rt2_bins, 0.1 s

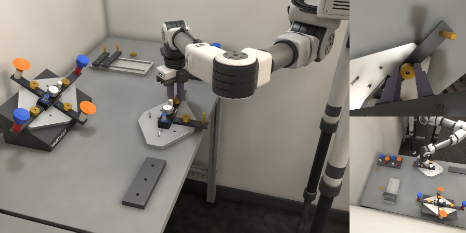R 612 42 903, 0 0 -100, -58 -81 0, 23. Base. Camera 289 1085 1573, 25 -79 -56, -96 -29 -1

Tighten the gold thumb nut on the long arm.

0 128 128 128 128 128 126 167 128 128 128
